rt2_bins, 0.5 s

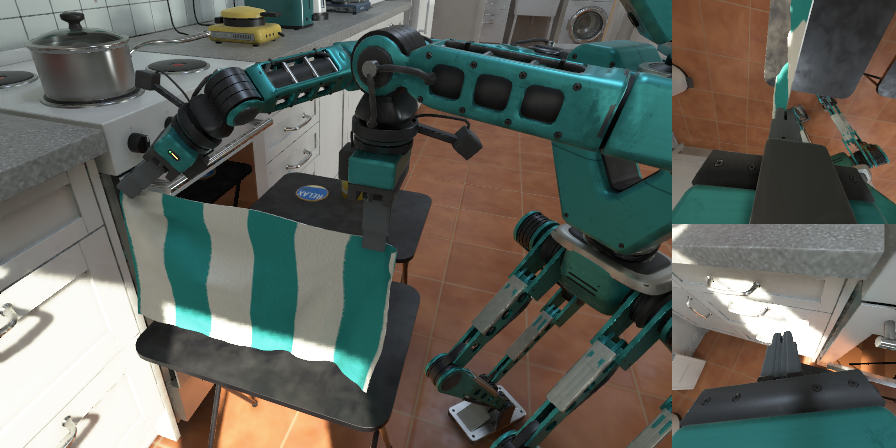R 785 -279 870, 74 -27 -62, -35 -94 0, 2. L 521 -14 866, 0 0 -100, -71 -71 0, 2. Camera 756 357 1160, -37 -76 -53, -90 43 1

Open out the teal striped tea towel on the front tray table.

0 128 128 128 128 128 128 255 128 128 127 128 128 130 255
